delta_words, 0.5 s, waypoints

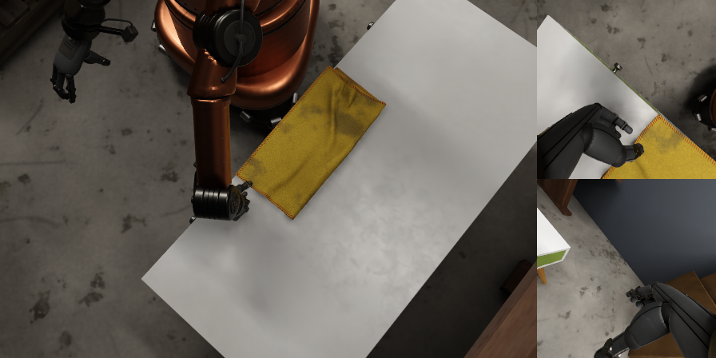R -384 964 477, 0 100 0, -66 0 -75, 81, tips 13 -10 103, 18 89 104, 3 90 105, -11 90 102. L -91 1189 312, 49 61 62, 38 -79 49, 11, tips 13 -23 104, 12 -56 105, 6 -36 62, -8 -34 56. Camera 1678, -3 96 27, 100 3 0

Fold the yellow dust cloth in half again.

R right 0 L left 4 up 9 near 7 tipaway 0 open 1t501501500i500499500m500500499r500500500
